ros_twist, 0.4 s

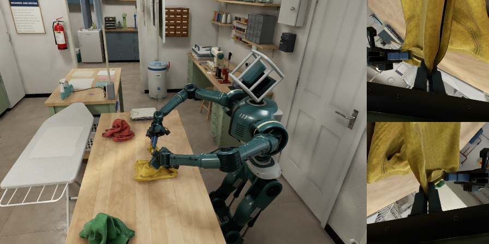R 586 -63 1009, 23 84 -49, -71 49 51, 4. L 584 43 1009, 24 -83 -50, 70 50 -50, 5. Base. Camera 639 1154 1790, -16 -88 -46, -99 17 2

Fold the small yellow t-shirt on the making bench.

right_twist: {linear: {x: 0.096, y: 0.008, z: -0.075}, angular: {x: 0.09, y: 0.54, z: -0.39}}
right_gripper: {position: 0.000}
left_twist: {linear: {x: 0.098, y: 0.005, z: -0.072}, angular: {x: -0.10, y: 0.55, z: 0.41}}
left_gripper: {position: 0.000}
cmd_vel: {linear: {x: 0.000, y: 0.000}, angular: {z: 0.000}}
